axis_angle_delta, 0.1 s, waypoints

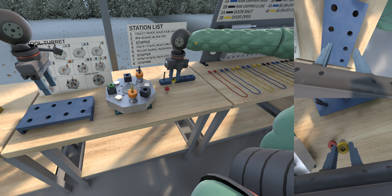R 609 -420 92, 1 0 -100, -21 -98 0, 27. L 650 152 175, 1 0 -100, -99 17 -1, 51. Base. Camera 137 -38 457, 69 -31 -65, -41 -91 0

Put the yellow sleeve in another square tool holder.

right position: 3.8 7.2 6.9; rotation: -0.03 0.79 0.62 0.6; gripper: 0.0
left position: 0.0 0.0 0.0; rotation: -0.14 0.99 0.10 0.6
base: 0.0 0.0 -0.1
